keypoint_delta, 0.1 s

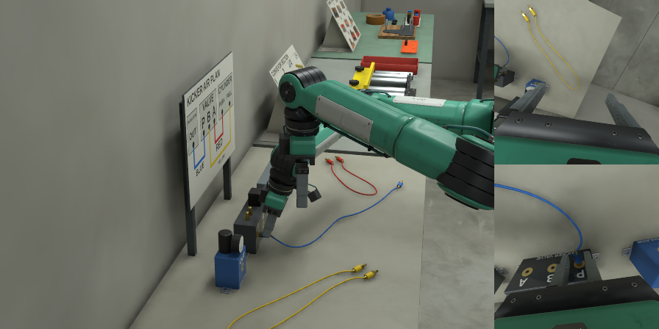R 41 873 1603, -24 97 6, -24 -1 -97, 27. L 99 592 1255, 0 100 0, -7 0 -100, 110. Base. Camera 936, -1 39 92, 100 2 0

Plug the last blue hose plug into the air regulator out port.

R527477514505500505497500507 L501500499499500501499500501 B500500500
